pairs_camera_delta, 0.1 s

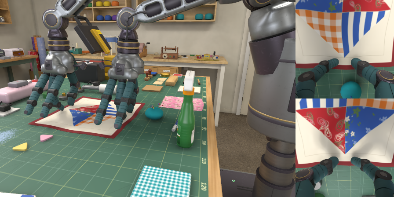R -371 18 907, -2 95 33, -30 30 -91, 37, tips 0 -34 232, 37 164 206, 0 31 234, -37 164 206. L -86 47 827, -6 94 34, 30 -30 90, 37, tips 0 34 232, 37 -164 207, 0 -31 234, -37 -164 207. Camera 336, 0 -95 -31

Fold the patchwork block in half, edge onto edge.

R: position x=-1 y=+2 z=+1 grip=+1 thumb thumb_x=+0 thumb_y=-1 thumb_z=+0 index index_x=+0 index_y=+0 index_z=+0 middle middle_x=+0 middle_y=+0 middle_z=+0 ring ring_x=+0 ring_y=+0 ring_z=+0 | L: position x=+0 y=+2 z=+1 grip=+1 thumb thumb_x=+0 thumb_y=+0 thumb_z=+0 index index_x=+0 index_y=+0 index_z=+0 middle middle_x=+0 middle_y=-1 middle_z=+0 ring ring_x=+0 ring_y=+0 ring_z=+0
